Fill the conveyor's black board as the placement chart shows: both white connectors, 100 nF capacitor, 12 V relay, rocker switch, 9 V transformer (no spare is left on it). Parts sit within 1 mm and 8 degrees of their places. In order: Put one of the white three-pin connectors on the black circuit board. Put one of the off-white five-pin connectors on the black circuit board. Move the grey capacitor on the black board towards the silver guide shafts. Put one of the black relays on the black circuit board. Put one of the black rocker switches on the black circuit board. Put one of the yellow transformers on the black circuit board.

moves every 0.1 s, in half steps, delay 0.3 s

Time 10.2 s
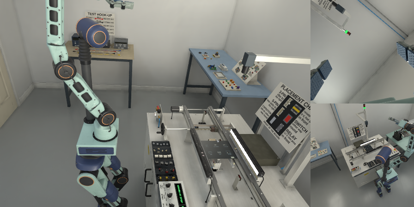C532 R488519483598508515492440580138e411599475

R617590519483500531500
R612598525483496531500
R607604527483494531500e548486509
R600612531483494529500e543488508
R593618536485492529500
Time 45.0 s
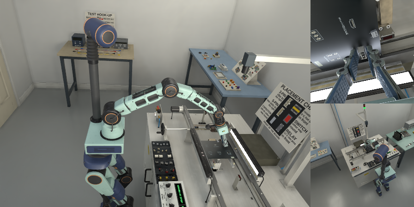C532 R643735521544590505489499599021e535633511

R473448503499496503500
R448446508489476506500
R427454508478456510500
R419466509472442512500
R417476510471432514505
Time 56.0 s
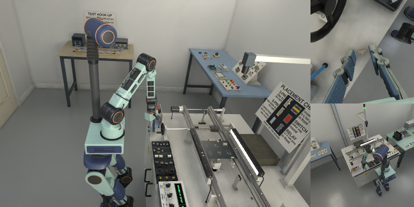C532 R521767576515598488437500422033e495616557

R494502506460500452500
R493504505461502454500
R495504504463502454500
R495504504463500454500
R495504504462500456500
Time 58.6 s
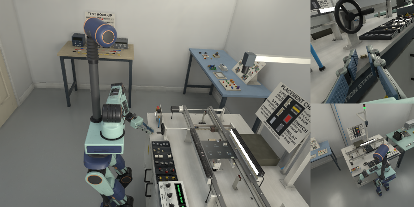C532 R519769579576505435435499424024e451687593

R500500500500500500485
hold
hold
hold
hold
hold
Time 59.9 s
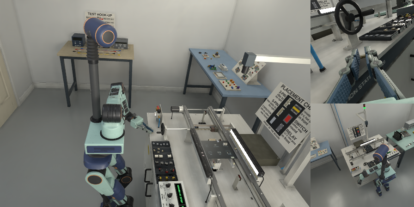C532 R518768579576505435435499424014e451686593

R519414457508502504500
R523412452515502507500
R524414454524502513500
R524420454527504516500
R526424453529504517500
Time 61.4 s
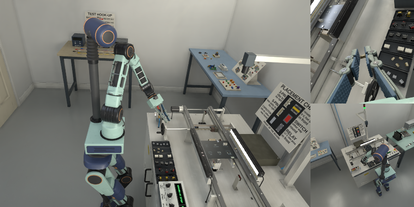C532 R548713545556568453424519438014e469596541

R589492471527510518500
R596498471527510518500
R600506472528510520500
R599512474526510521500
R599514474526512521500
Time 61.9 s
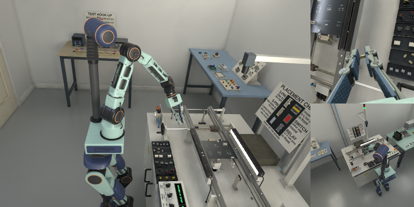C532 R572709536537588469415519452014e482594529

R595516475526512521500
R591518475526512521500e599556474
R586520474524512521500
R583524476524514521500
R579528473522518520500
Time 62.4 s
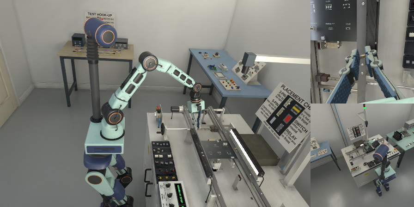C532 R598713529515598489406510466014e508606524

R583532469516522516500
R586536468510524509500
R574544470503518503500
R559552473500512500500
R535552484
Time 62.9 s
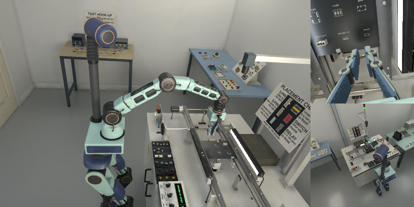C532 R621721522498600505401498484014e535634514

R514550493
R502534499
R497520499
hold
R500502500
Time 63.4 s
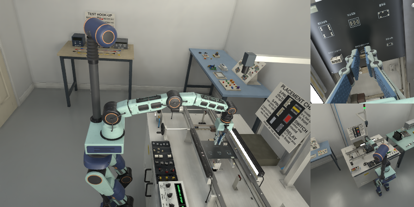C532 R629733517497600505401498489014e543652511

hold
hold
R497502497
R494504496
hold
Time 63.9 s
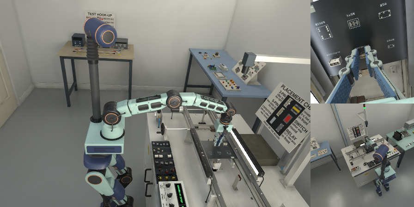C532 R629734517498600505401498489014e543651512

hold
hold
R499502498
R499504498
R500500500
hold
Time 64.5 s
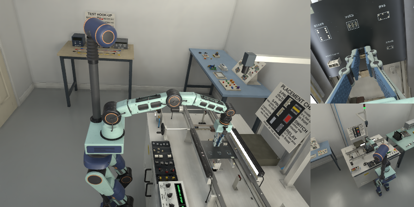C532 R628735517498600505401498489014e542650511

hold
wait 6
R501500497
hold
hold
R502500499
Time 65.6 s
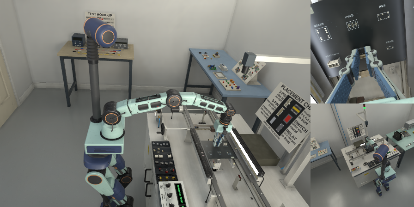C532 R628735517498600505401498489014e542650511

hold
hold
R498502501
R499502503
hold
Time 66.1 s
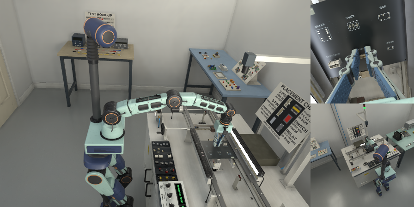C532 R628735516498600505401498489014e542651511

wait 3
R499504498
hold
R500502500
hold
hold
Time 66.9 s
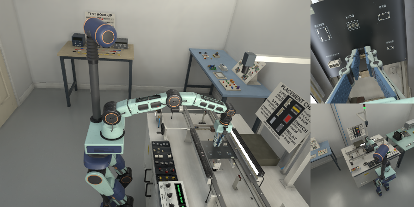C532 R628735517498600505401499489014e542650511

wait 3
R500504500
hold
hold
R500502500
R502502499
hold
hold
R500502500
hold
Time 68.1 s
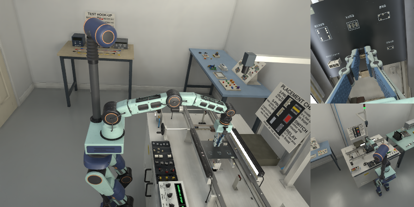C532 R628735517498600505401498489014e542651511

R500500500
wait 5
R500502500
hold
hold
R501500502
hold
R502502499
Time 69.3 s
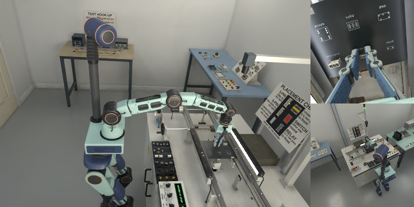C532 R628735517498600505401498489014e542650511

hold
hold
R498500501
hold
hold
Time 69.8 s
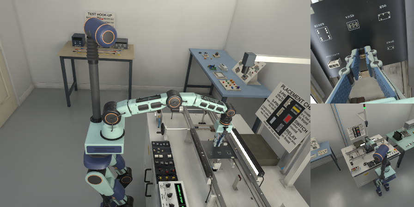C532 R629735517498600505401498489014e543651511

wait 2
R500502500
R500504500
R500506500
hold
R498504501
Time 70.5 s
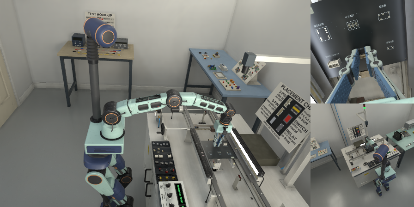C532 R628736517498600505401498489014e542651511

hold
hold
hold
R500504500500500500515
R500504500500500500508
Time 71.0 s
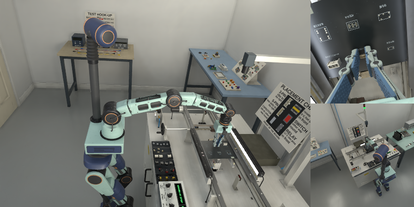C532 R628736517498600505401499489014e542650511

hold
hold
hold
hold
R501494502
R501482502
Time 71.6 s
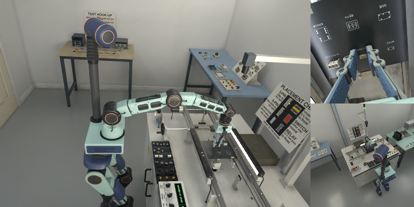C532 R628736517498600505401499489022e542650511

R503460503
R505450507497498499505
R503472514488490496500
R502500523480482492500
R498508526476478491500
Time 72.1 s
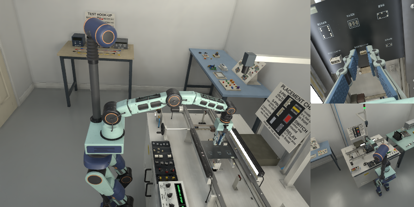C532 R629729517499600504401499489024e542649512

R498500524474478492503
R501486527472478493500
R507474533475480494500
R513472538475482496500
R517480536480484496500
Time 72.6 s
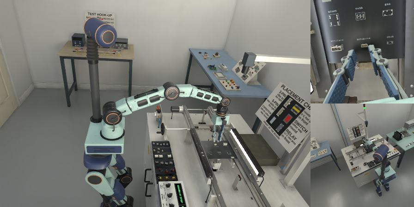C532 R629728523506599485404502472030e538644522

R519504523489490498500
R514524504
R511528494498500501500
R505518496
hold
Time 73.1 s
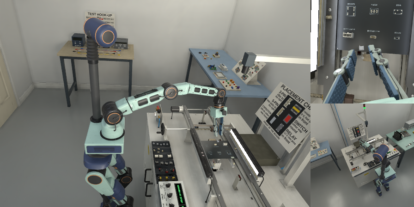C532 R633726531512595470409499459030e538652532

R499502498
hold
hold
R503508497500500500497
R504516494500500500494
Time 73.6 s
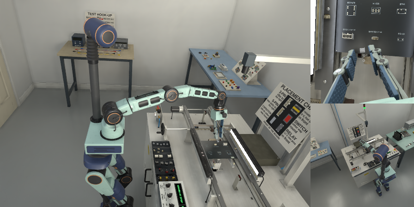C532 R634728530512594469409498459031e539654532

R506522492
R504520494
R503516497
R503510497500502500500
hold
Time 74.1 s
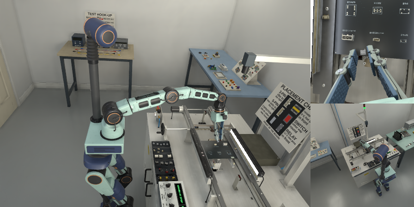C532 R635732529512594469409498459024e540657531

R500502500502500499503
hold
R500498500500500500495
hold
R500500500
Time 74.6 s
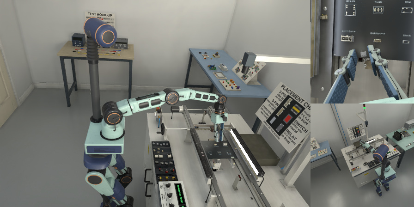C532 R635733528512595470408499460027e540657530

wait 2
R500502500
R502504499
R502508499
R499508498
R499508498
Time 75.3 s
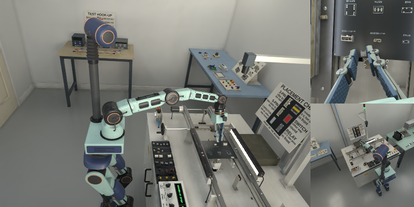C532 R635734528512595470408499460022e540658530

R499504498
R501504497
hold
R500500500
hold
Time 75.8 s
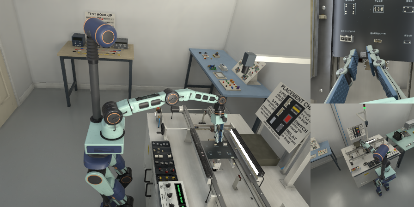C532 R635735528512595470408499460022e541659530

hold
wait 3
R500500500500500500487
hold
hold
hold
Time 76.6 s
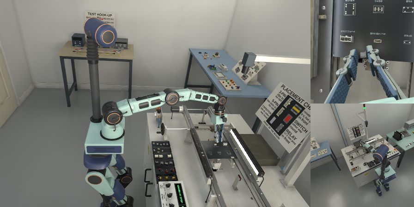C532 R635735528512595470408499460022e540658530

hold
hold
R499492503
R496480506
R487464517
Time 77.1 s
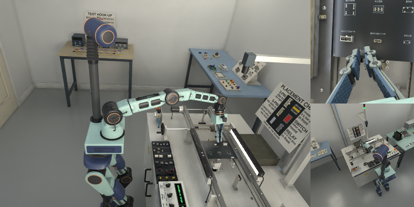C532 R635735528512595470408499460011e540658530

R476456529
R499502498
hold
hold
R501496502
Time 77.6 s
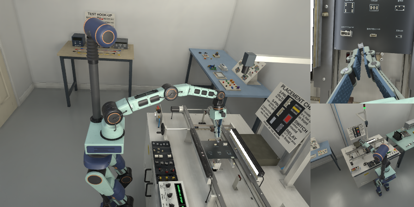C532 R632727532513595470408499460009e538651533

hold
R502502499500500500520
hold
hold
hold
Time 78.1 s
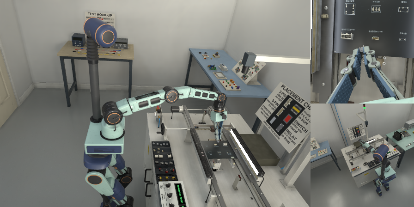C532 R634731530512595470408499460009e539655531

hold
hold
R503508490505496502495
R504514482508492506492
R504512482508492506500
R503508490507494502500
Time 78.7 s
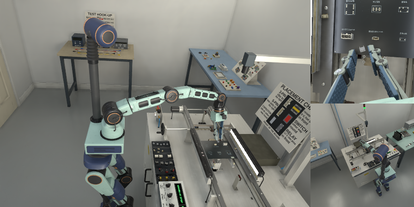C532 R634731530512595470408499460029e539655531

R501504496
hold
R502500499
hold
hold
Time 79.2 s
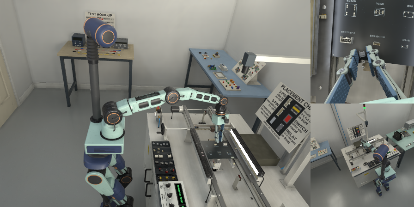C532 R635733526511597476411499455021e540654527

hold
R500502500
R502506499
R502508499
R502508499
R501510497
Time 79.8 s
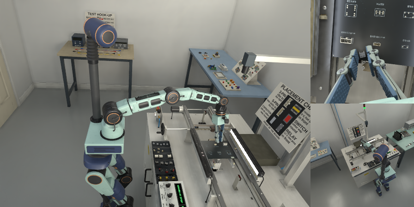C532 R635734526511597476411499455021e541654527

R501510497
R500500500
hold
hold
hold
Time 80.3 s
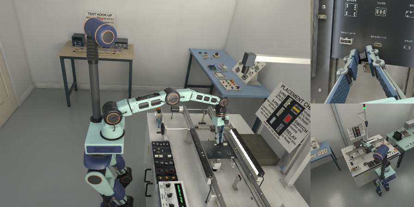C532 R635735526511597476411499455021e541656527

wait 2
R500500500500500500490
hold
R500500500500500500492
R500500500500500500496
hold
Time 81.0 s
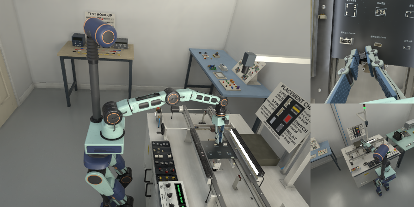C532 R635735526511597476411499455013e541656527

hold
R500490500
R497478503
R490456508
R481444513
R462452518503500497500
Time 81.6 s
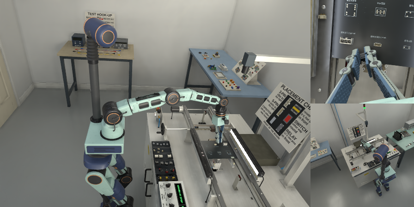C532 R635734526511596476411499455012e541655527

R444468522505498496500
R428470523505498496500
R414472528503498497500
R403472531502496499500
R397470533500494500500
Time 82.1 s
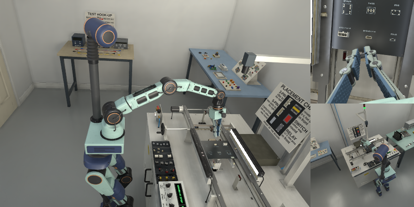C532 R627723530513597478411502454012e533636529

R397468532501492502500
R398470529499492503500
R399474531499492503500
R395478534499492503500
R396480536499490503500
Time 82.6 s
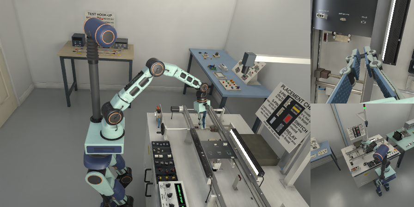C532 R599714539518597481414506449012e507607530

R399482537499490503500e432464494
R403486538499492504500e438472492
R402492540499492504500
R397498540499492503500
R397506540497490503500
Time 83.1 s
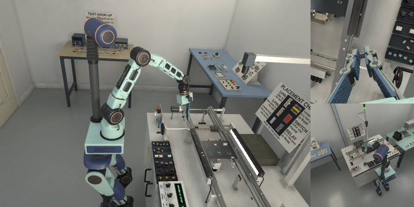C532 R574709547520596482419506442012e490597528

R401522538497490503500
R412544535497490503500
R424564531498488505500
R435580531498488505500
R447592529497488503500
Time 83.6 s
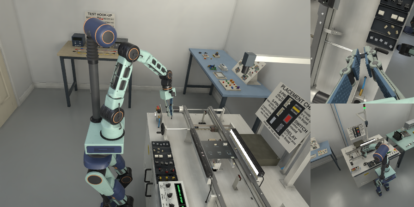C532 R544711559520596483425504434012e475592525

R456600526499488503500
R464606519499488503500e522538575
R471608514499488503500e522546581
R476604510501490502500e519552578
R480592509
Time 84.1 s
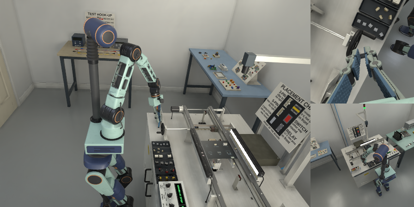C532 R528735567519596482433499426012e480599541

R486578507
R492562507
R495548504
R499530503
R499516503
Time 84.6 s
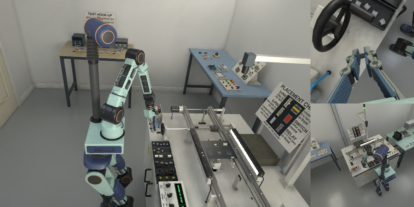C532 R523760569519597482437498423012e483613560

hold
hold
hold
R502502499
R502506499
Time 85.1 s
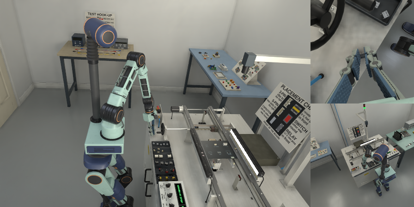C532 R523767570519597483437499423012e484616563

R503508501
R503508501
R502508499
R500500500
hold
